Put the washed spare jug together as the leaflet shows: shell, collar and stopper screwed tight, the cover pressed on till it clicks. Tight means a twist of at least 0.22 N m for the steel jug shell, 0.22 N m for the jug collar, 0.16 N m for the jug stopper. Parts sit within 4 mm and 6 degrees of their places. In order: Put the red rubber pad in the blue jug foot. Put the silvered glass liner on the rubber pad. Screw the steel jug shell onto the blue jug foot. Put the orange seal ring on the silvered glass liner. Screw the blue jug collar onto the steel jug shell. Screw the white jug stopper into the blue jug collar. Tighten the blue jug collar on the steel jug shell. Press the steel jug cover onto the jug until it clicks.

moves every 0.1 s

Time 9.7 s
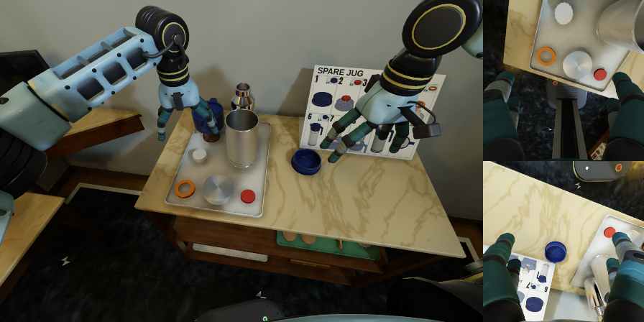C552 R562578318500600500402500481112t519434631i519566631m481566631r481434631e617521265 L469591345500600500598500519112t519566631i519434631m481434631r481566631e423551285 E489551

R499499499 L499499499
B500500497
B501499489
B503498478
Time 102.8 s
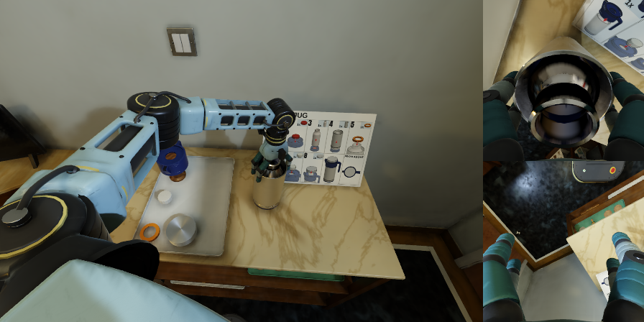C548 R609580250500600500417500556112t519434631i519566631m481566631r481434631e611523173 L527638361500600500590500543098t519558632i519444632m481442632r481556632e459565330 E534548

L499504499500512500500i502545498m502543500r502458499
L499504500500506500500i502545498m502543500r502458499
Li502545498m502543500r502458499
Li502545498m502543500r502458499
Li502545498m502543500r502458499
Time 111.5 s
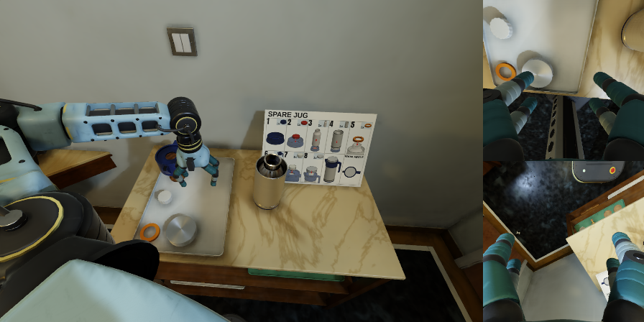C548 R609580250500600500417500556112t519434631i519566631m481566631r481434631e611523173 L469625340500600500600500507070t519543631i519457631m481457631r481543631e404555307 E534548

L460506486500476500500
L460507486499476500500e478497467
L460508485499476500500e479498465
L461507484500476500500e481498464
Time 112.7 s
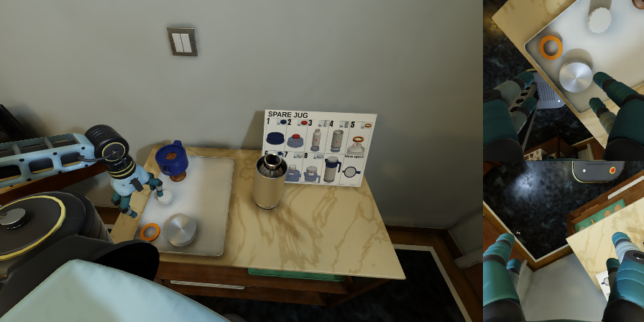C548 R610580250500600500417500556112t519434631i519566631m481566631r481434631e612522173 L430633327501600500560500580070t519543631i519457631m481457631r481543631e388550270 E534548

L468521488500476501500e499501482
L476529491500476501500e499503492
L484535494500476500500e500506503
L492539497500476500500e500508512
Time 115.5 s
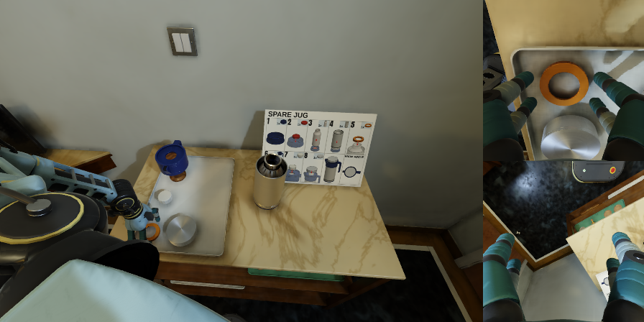C548 R610580250500600500417500556112t519434631i519566631m481566631r481434631e611522173 L421677324500600500507500600070t519543631i519457631m481457631r481543631e396555295 E534548

L501512500
L500507500
hold
hold
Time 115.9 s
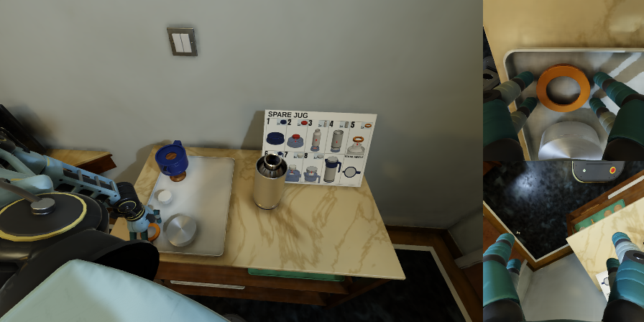C548 R610580250500600500417500556112t519434631i519566631m481566631r481434631e612522173 L422680324500600500507500600070t519543631i519457631m481457631r481543631e398557298 E534548

hold
Lt500495500i500505500m500505500r500495500
hold
Li500505500m500505500
Lt500495500i500505500m500505500r500495500
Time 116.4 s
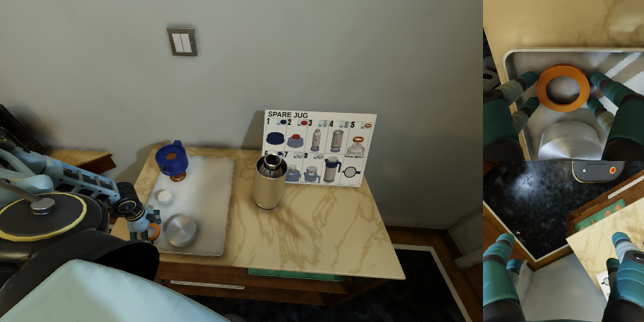C548 R610580250500600500417500556112t519434631i519566631m481566631r481434631e611522173 L422680324500600500507500600062t519539631i519461631m481460631r481539631e398557298 E534548

Lt500495500i500505500m500505500r500495500
Lt500495500i500505500m500505500r500495500
Lt500495500i500505500m500505500r500495500
Lt500500499i500499500m500501500r500495500
Lt500498500i500504500m500504500r500496500
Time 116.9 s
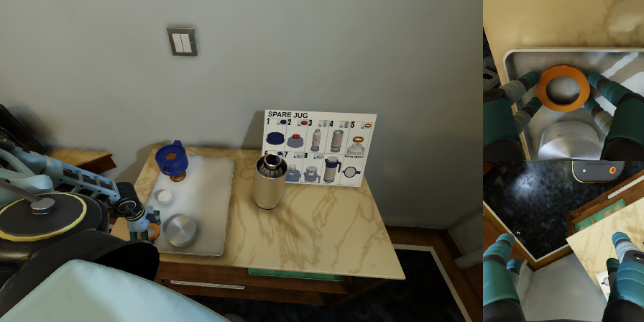C548 R610580250500600500417500556112t519434631i519566631m481566631r481434631e611522173 L422680324500600500507500600055t519536631i519464631m481464631r481535631e398557298 E534548

Lt500494499i500510499m500509499r500492499
Lt500490499i500515498m500514498r500487498
Lm500514498r500486498
L500500499i500514498
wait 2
L500498499
L500496499
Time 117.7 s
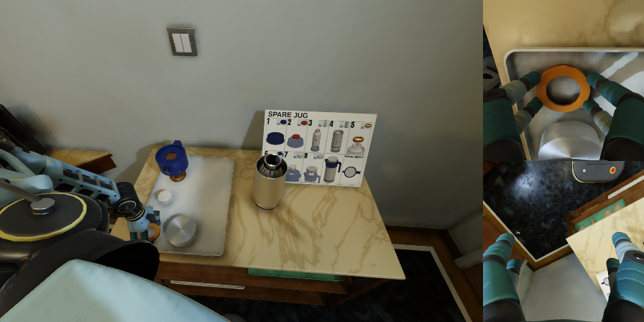C548 R610580250500600500417500556112t519434631i519566631m481566631r481434631e612522173 L422679324500600500507500600052t519534631i519466631m481466631r481533631e398557298 E534548

L500492499
L500489499
L499486499
L499483499
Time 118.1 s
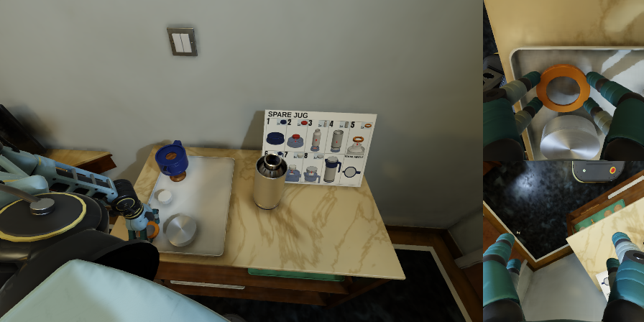C548 R610580250500600500417500556112t519434631i519566631m481566631r481434631e612522173 L422676324500600500507500600052t519534631i519466631m481466631r481533631e397555296 E534548

L500476499
L500469499
L500460499500499499500
L502453500500498499500
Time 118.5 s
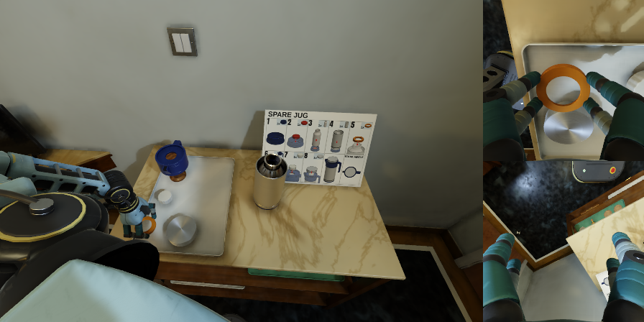C548 R610580250500600500417500556112t519434631i519566631m481566631r481434631e612522173 L422665324500600500507500600052t519534631i519466631m481466631r481533631e393550289 E534548

L506450502500495499500
L513451504499493500500
L524456507499491500500
L534462510499491500500
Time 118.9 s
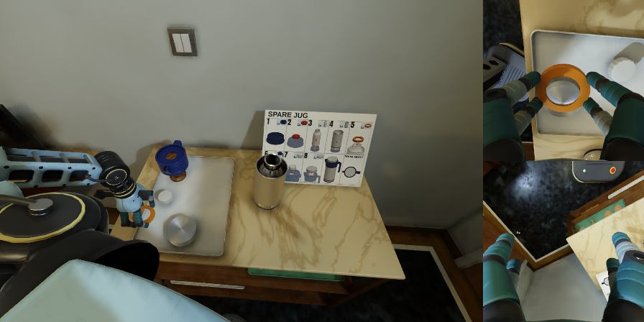C548 R610580250500600500417500556112t519434631i519566631m481566631r481434631e612522173 L427649326500600500498500600052t519534631i519466631m481466631r481533631e391545280 E534548

L542469513500491500500
L547474514500491500500
L549477515500490500500
L550478516500490499500
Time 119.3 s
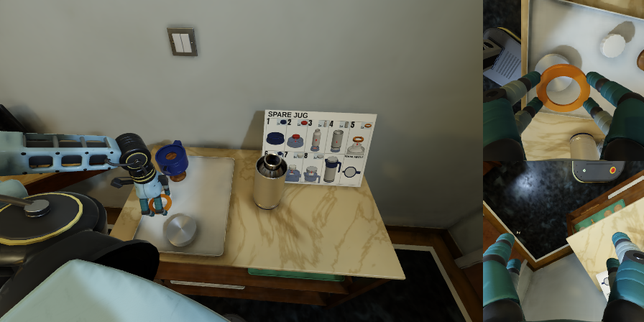C548 R610580250500600500417500556112t519434631i519566631m481566631r481434631e611522173 L442640331500600500487500599052t519534631i519466631m481466631r481533631e392547285 E534548

L549478516500491499500
L549478515500491499500
L548478515500491500500
L547478516500491500500
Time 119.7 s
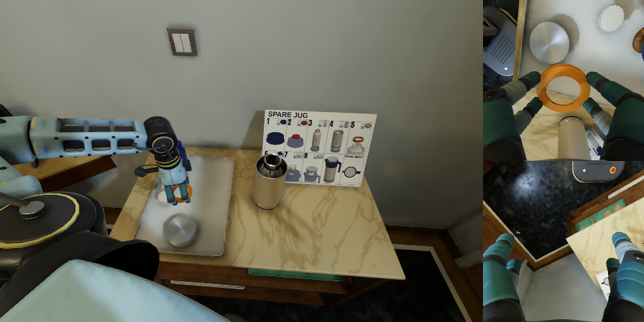C548 R610580250500600500417500556112t519434631i519566631m481566631r481434631e611522173 L458633336500600500477500597052t519534631i519466631m481466631r481533631e397551296 E534548

L546479516500491500500
L546480516500491499500
L547479515500491499500
L548478515500491499500
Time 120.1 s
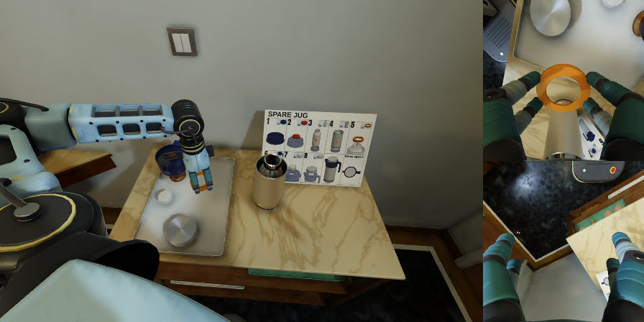C548 R609580250500600500417500556112t519434631i519566631m481566631r481434631e611522173 L474626342500600499467501594052t519534631i519466631m481466631r481533631e405556308 E534548

L548477516500491500500
L547477517501491500500e538502532
L547478517501490500500e539500529
L548479517501490500500e542500527
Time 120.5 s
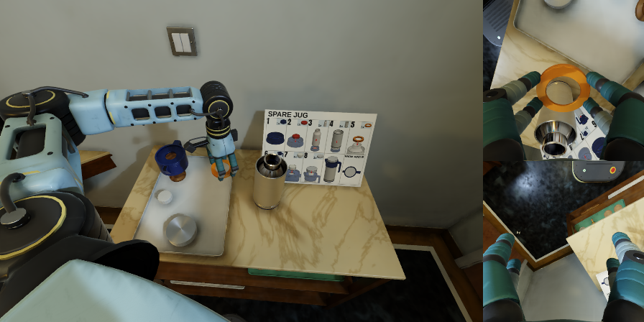C548 R609580250500600500417500556112t519434631i519566631m481566631r481434631e611522173 L490618348500600500456500590052t519534631i519466631m481466631r481533631e417557319 E534548

L549483516500491500500
L550486516500491499500
L550491516501491499500
L550496516501491499500
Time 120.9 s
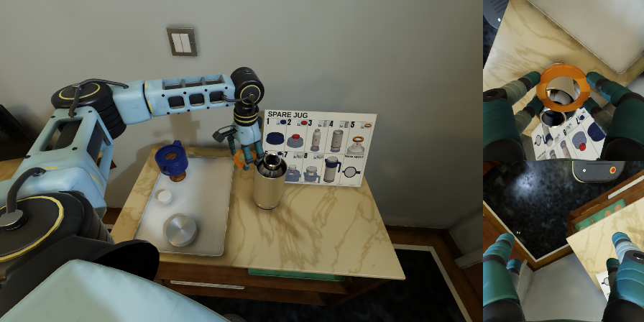C548 R609580250500600500417500556112t519434631i519566631m481566631r481434631e611522172 L507614354500600499447501585052t519534631i519466631m481466631r481533631e433558327 E534548

L551499516501493500500
L550501517501495500500
L544505515
L535510512
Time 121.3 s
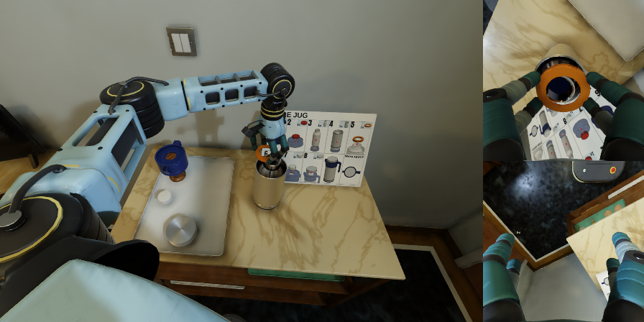C548 R609580250500600500417500556112t519434631i519566631m481566631r481434631e611522172 L523615360499600499442501581052t519534631i519466631m481466631r481533631e451559331 E534548

L521515507
L509516503
L501512501
L498506500
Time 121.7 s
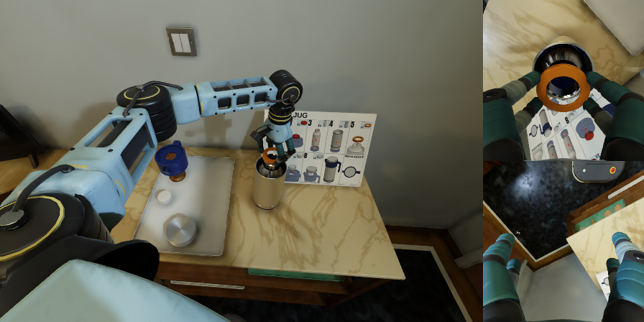C548 R609580249500600500417500556112t519434631i519566631m481566631r481434631e611523172 L527620361500600499442500581052t519534631i519466631m481466631r481533631e457561331 E534548

L498502499501499499500
hold
hold
hold
L499501500
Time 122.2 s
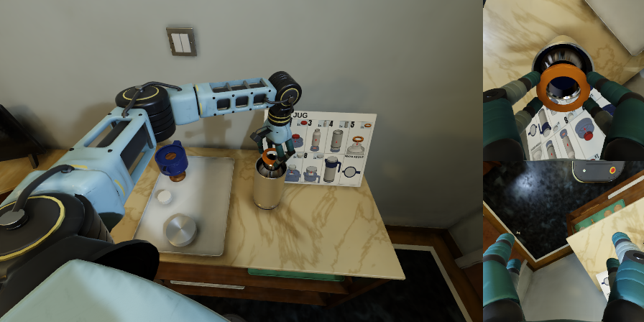C548 R609580250500600500417500556112t519434631i519566631m481566631r481434631e611523172 L527620361500600500441500581052t519534631i519466631m481466631r481533631e456561331 E534548

L499503499
L500506499
L500508499
L500509499
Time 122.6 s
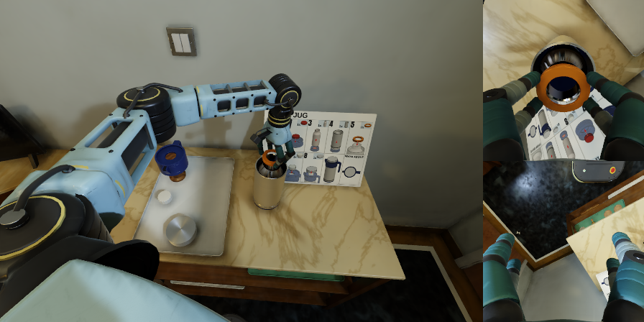C548 R609580250500600500417500556112t519434631i519566631m481566631r481434631e611523172 L527622361500600500441500581052t519534631i519466631m481466631r481533631e457562330 E534548

L499509499
L499507498
L499506499
L499503499
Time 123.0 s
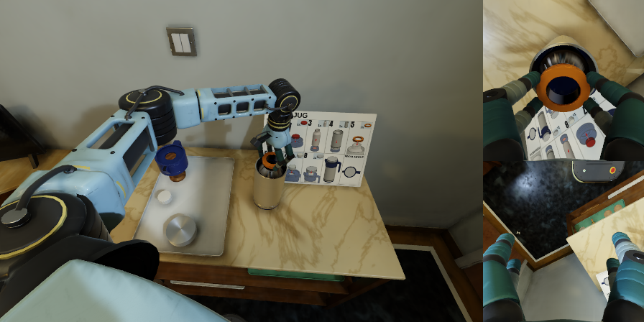C548 R609580250500600500417500556112t519434631i519566631m481566631r481434631e611523172 L527625361500600500441500581052t519534631i519466631m481466631r481533631e457563330 E534548

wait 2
Li501514498m501513498r501487498
Li501514498m501513498r501487498
Li501514497m501513498r501487497
Lt500496499i501507499m501507499r501493499
Lt500499500i500500501m500499500r500500501
Lt500502500i500498500m500498500r500502500
Lt500504500i500496500m500496500r500504500
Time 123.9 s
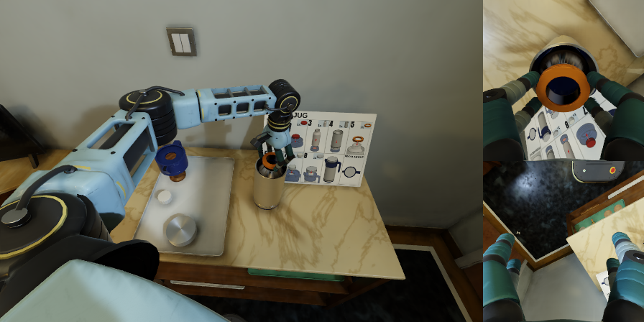C548 R609580250500600500417500556112t519434631i519566631m481566631r481434631e611523173 L527625361500600500441500581054t519535631i519464631m481464631r481535631e457563330 E534548

Lt500509500i500492500m500492500r500509500
Lt500509500i500492500m500491500r500509500
Lt500505500i500495500m500495500r500506500
hold
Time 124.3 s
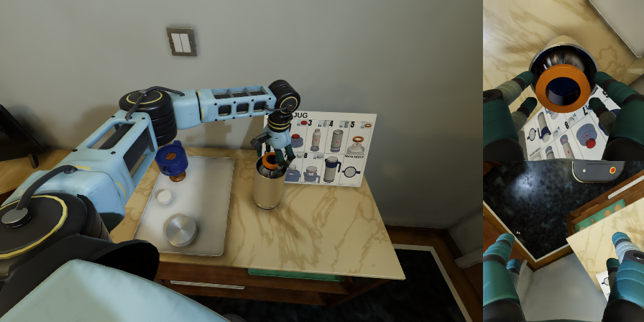C548 R609580250500600500417500556112t519434631i519566631m481566631r481434631e611523172 L527625361500600500441500581071t519544631i519457631m481456631r481543631e457563330 E534548

hold
hold
Lm500501500
hold
hold
L498499499
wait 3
L499494499t499506500i500494500m500494500r500506500
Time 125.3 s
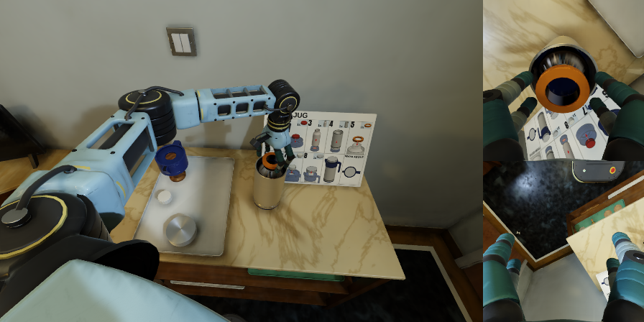C548 R609580250500600500417500556112t519434631i519566631m481566631r481434631e611523172 L527625361500600500441500581071t519544631i519457631m481457631r481543631e457563330 E534548

L497487500t499518500i500482500m500482500r500518500
L492478501t500524498i500471496m500471496r500529496
L484474503500499500500t500531490i500466489m500466489r500534489
L470479508500495500500t500523489i500475489m500475489
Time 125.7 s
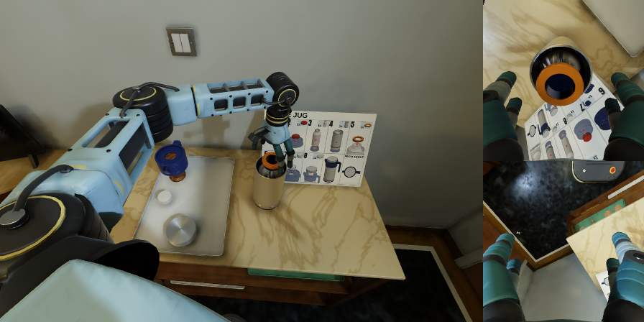C548 R609580250500600500417500556112t519434631i519566631m481566631r481434631e611523172 L525619362501600500441500581112t519569629i519431629m481431628r481569629e454561331 E534548

L456488513499491500500
L446497516499488500500r500506496
L443502516499486500500
L442504516500486500500e460497491
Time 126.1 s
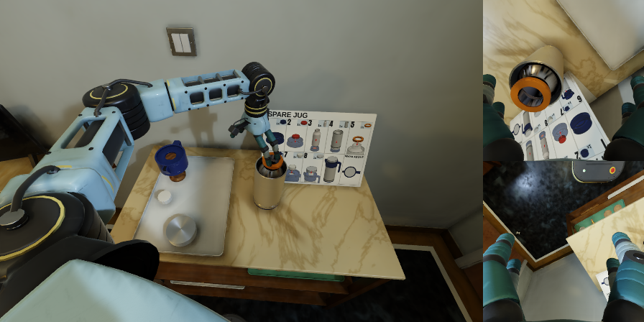C548 R609580250500600500417500556112t519434631i519566631m481566631r481434631e611523172 L509617366501600500432501573112t518582621i519417621m481418621r481583621e442560329 E534548

L443504516500486501500e462495489
L443504515500486501500
L443504515500486501500
L443505515500486501500
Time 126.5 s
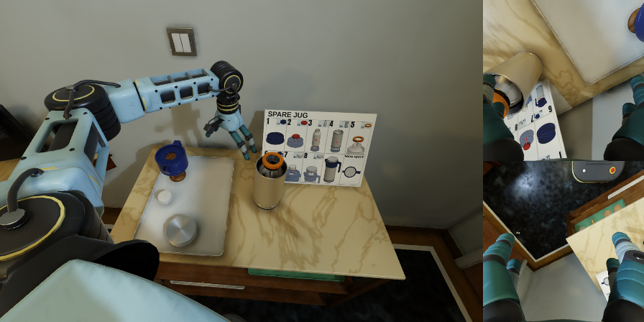C548 R609580250500600500417500556112t519434631i519566631m481566631r481434631e611523172 L490618372501600500421501561112t518582621i519417621m481418621r481583621e429559325 E534548

L443505516500485500500
L443505516500485500500
L443505516500486500500
L443505516500486501500
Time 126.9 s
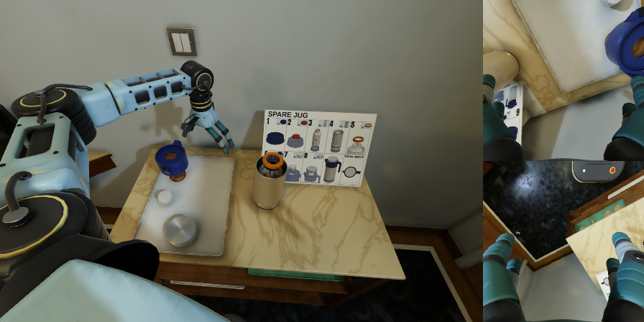C548 R609580250500600500417500556112t519434631i519566631m481566631r481434631e611523172 L471620377501600500411501546112t518582621i519417621m481418621r481583621e420558320 E534548

L442505517500486501500
L441505518500486501500
L441505518500486500500
L442506517501486500500
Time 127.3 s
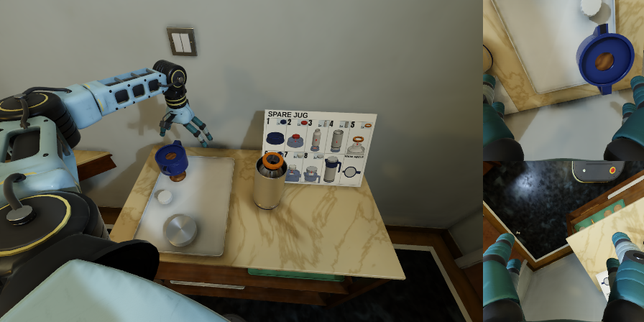C548 R609580250500600500417500556112t519434631i519566631m481566631r481434631e611523172 L451622383501600499405501532112t518582621i519417621m481418621r481583621e415558317 E534548

L445509515501486501500
L452519512501487501500
L462530509500488501500
L477538504500492501500
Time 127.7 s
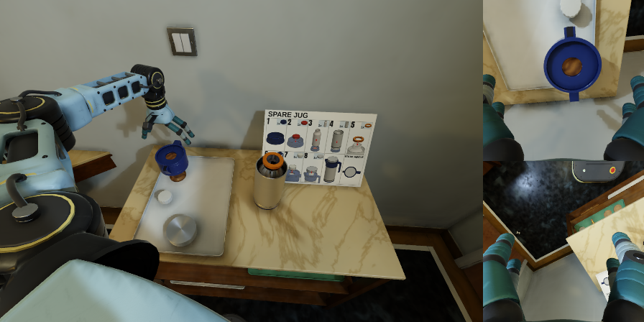C548 R609580250500600500417500556112t519434631i519566631m481566631r481434631e612523173 L435628388501600500401501516112t518582621i519417621m481418621r481583621e414559316 E534548

L490539501
L498533499
L501524498
L500514498
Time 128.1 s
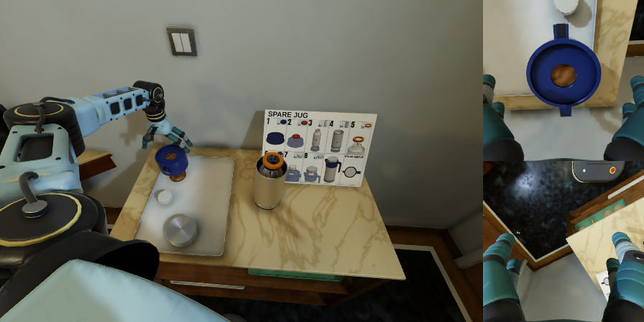C548 R609580250500600500417500556112t519434631i519566631m481566631r481434631e611522172 L432640389500600499401500513112t518582621i519417621m481418621r481583621e416562317 E534548

L500506498501500500500
hold
hold
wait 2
L501499499
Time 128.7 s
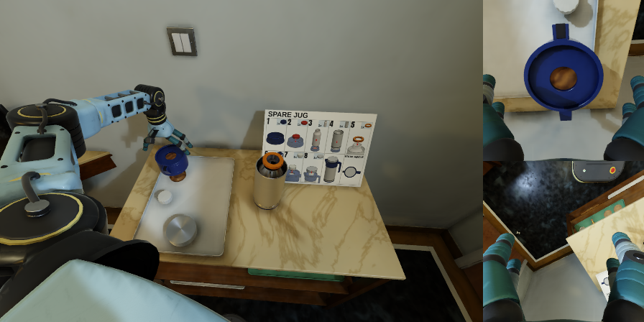C548 R609580250500600500417500556112t519434631i519566631m481566631r481434631e611522172 L432642389500600500401500513112t518582621i519417621m481418621r481583621e416563317 E534548

L502499499
hold
hold
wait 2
L500502498t500494504i500510506m500506504r500490506
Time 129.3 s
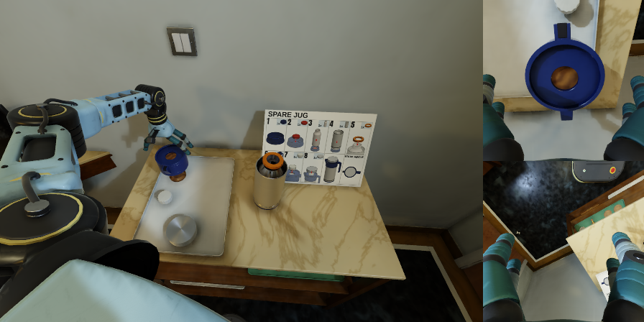C548 R609580250500600500417500556112t519434631i519566631m481566631r481434631e611522172 L432642389500600500401500513112t518582621i519417621m481418621r481583621e417563317 E534548

L499506498
L499512498
L499516499t500496503m500505503
L500518499t500496503m500505503
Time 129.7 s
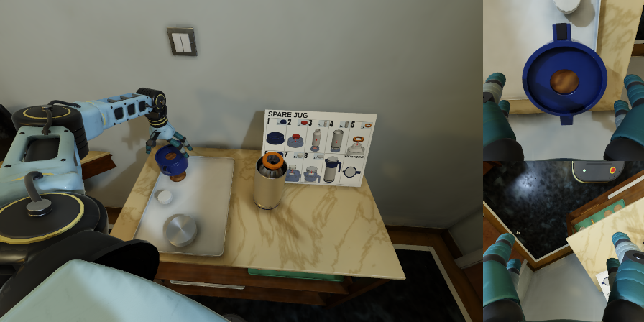C548 R609580250500600500417500556112t519434631i519566631m481566631r481434631e611522173 L432645388500600500401500513112t518576625i519426626m481423624r481574626e418564318 E534548

L500518499t500495502i500509504m500509504r500490504
L500515499t500498501i500501501m500502502r500499501
L499512498t500494502i500508503m500507503r500492503
L500507499t500503499i500497499m500497499r500503499
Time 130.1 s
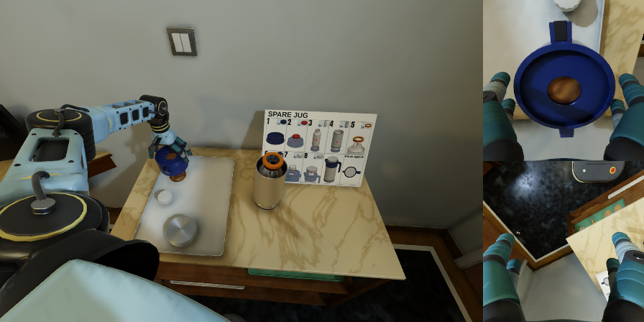C548 R609580250500600500417500556112t519434631i519566631m481566631r481434631e611522172 L432651388500600500401500513112t518571627i519430629m481429628r481570628e420567319 E534548

Lt500502500m500498500r500503499
Lt500503499i500495498m500497499
hold
hold
Lt500495503i500505503m500506503r500495503
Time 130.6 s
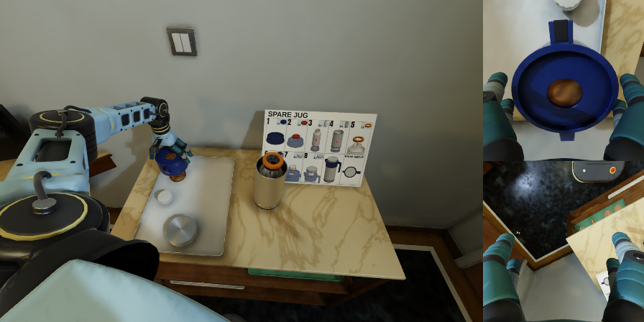C548 R609580250500600500417500556112t519434631i519566631m481566631r481434631e611522172 L432652389500600500401500513112t518573627i519427627m481427627r481572628e420567319 E534548

hold
Lt500495503i500505503r500494503
Lt500495502i500506502m500504502r500499500
Lt500495501i500506501m500504501
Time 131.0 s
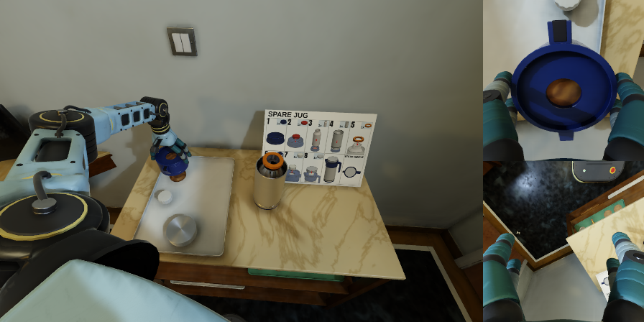C548 R609580250500600500417500556112t519434631i519566631m481566631r481434631e611522172 L432652389500600500401500513112t518567630i519434630m481433630r481569629e420567319 E534548

Lt501500500i500501500m500504501
Lt500496501i500506502m500506502r500491503
Lt500495502i500507503m500507502r500489504
Lt500491503i500510504m500508503r500487505
Lm500508503r500489504
Li500510503m500508503r500490504
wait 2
L500498498
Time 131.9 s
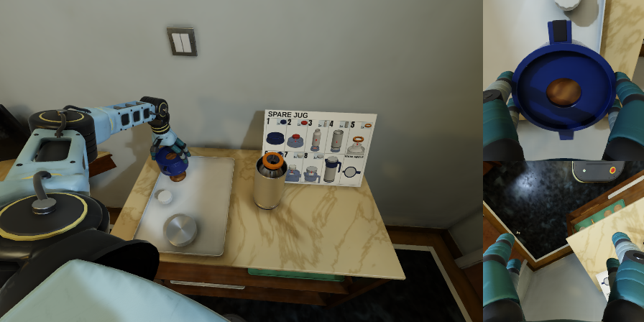C548 R609580250500600500417500556112t519434631i519566631m481566631r481434631e611522173 L432651389500600500401500513112t519565631i519435631m481436631r481566631e420567319 E534548

L500496498
L500493499
L500489499
L500486499
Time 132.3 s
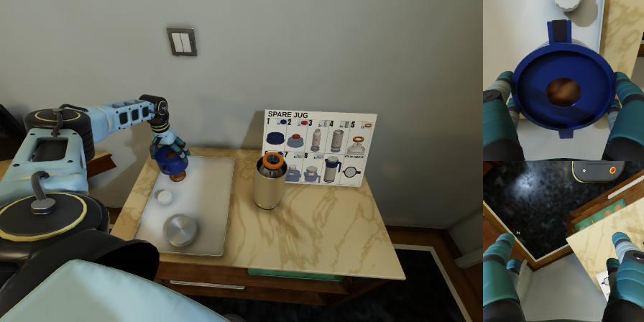C548 R609580250500600500417500556112t519434631i519566631m481566631r481434631e611522172 L432649388500600500401500513112t519564631i519435631m481436631r481566631e419566318 E534548

L499485499
L499486499
L499489499
hold
